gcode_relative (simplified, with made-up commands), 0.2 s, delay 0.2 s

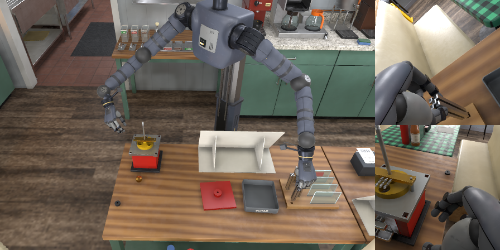R 590 -154 952, -34 39 -85, 72 69 2, 41, tips 15 19 124, 24 75 125, 6 75 125, -10 40 66, -21 39 60. L 193 701 928, 0 1 -100, -68 -73 0, 1, tips 15 -37 124, 16 -60 125, 7 -45 63, -10 -42 57, -22 -41 51. Base. Camera 1126 972 2000, -51 -56 -65, -75 66 1

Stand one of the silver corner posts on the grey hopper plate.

T1 G91 G1 X0.0 Y0.0 Z0.0 A0.0 B0.0 C0.0 S41.0
T2 G91 G1 X0.4 Y0.6 Z3.7 A0.0 B0.0 C0.0 S0.0
T2 M100 (thumb) -1.0 7.3 3.4
T2 M100 (index) -1.7 -6.7 3.5
